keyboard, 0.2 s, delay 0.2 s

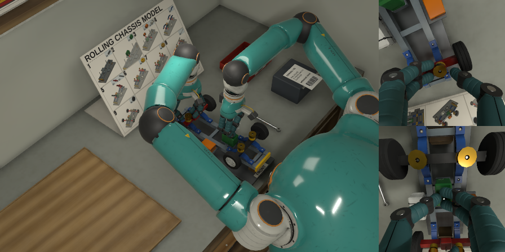R 113 1207 1073, 0 100 0, -62 0 -78, 0, tips 0 -9 144, 12 5 144, -12 5 144. L -20 1196 1133, 0 100 0, -89 0 -45, 25, tips 0 22 145, 12 -20 146, -12 -21 146. Base. Camera 1315, -1 74 67, 100 1 0

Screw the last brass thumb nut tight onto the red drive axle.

R> z3 thumb 0 -2 0 index 0 1 0 middle 0 1 0 L> x4 thumb 0 -3 0 index 0 4 0 middle 0 4 0
